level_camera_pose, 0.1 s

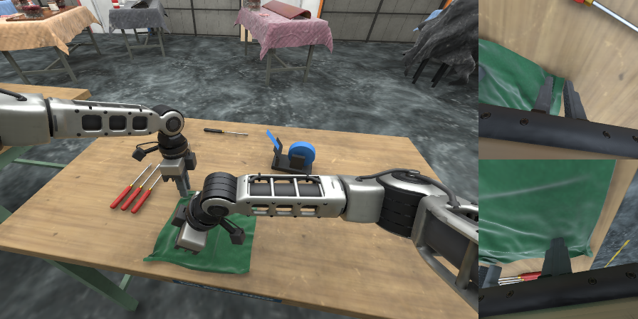R -136 457 224, -50 86 5, -9 1 -100, 0. L -154 450 365, 5 99 -14, 4 14 99, 18. Base. Camera 1324, 0 68 73, 100 0 0
R466614306450586505491501400000 L462613341505599486504514599018 B500500500

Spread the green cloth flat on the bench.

R466615306450587505490500400000 L462614341504599486503514599019
